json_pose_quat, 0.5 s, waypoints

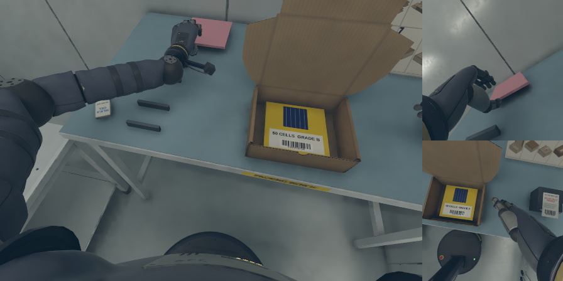R 361 -357 996, -35 51 -79, 81 -26 -53, 30, tips 56 104 75, 27 144 97, 4 153 102, -17 145 98, -40 122 85. L 756 132 878, 74 -8 -67, -67 6 -74, 36, tips 15 -21 124, 21 -72 125, 4 -72 125, -13 -73 121, -28 -75 110. Base. Head 7 58. Camera 118 8 1298, 52 6 -85, 12 -99 0
{"right": {"position": [0.361, -0.357, 0.996], "rotation": [0.326, -0.794, -0.514, 0.008], "gripper": 0.030, "thumb": [0.056, 0.104, 0.075], "index": [0.027, 0.144, 0.097], "middle": [0.004, 0.153, 0.102], "ring": [-0.017, 0.145, 0.098], "little": [-0.040, 0.122, 0.085]}, "left": {"position": [0.756, 0.132, 0.878], "rotation": [0.271, -0.615, 0.676, -0.302], "gripper": 0.036, "thumb": [0.015, -0.021, 0.124], "index": [0.021, -0.072, 0.125], "middle": [0.004, -0.072, 0.125], "ring": [-0.013, -0.073, 0.121], "little": [-0.028, -0.075, 0.110]}, "base": [0.000, 0.000, 0.000], "head": [0.119, 1.019]}

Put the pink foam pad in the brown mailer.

{"right": {"position": [0.360, -0.357, 0.996], "gripper": 0.029, "thumb": [0.055, 0.103, 0.075], "index": [0.027, 0.143, 0.097], "middle": [0.004, 0.153, 0.103], "ring": [-0.018, 0.144, 0.098], "little": [-0.040, 0.122, 0.086]}, "left": {"position": [0.808, 0.126, 0.832], "rotation": [0.272, -0.615, 0.675, -0.303], "gripper": 0.035, "thumb": [0.015, -0.022, 0.125], "index": [0.021, -0.072, 0.126], "little": [-0.028, -0.074, 0.109]}}
